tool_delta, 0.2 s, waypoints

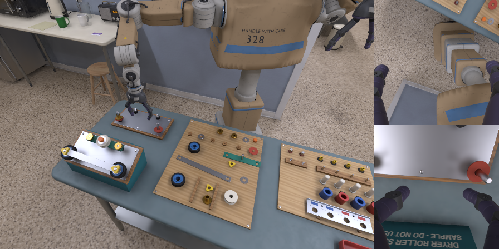R -223 660 714, -1 100 0, 95 1 -32, 71, tips 0 -44 146, 0 44 146. L 574 312 702, 0 100 0, -99 0 -12, 126, tips 0 75 146, 0 -74 147. Base. Camera 1653, 0 71 70, 100 0 0

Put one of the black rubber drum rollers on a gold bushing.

R496543501499500494501t500499500i500500500 L500500500500500500500
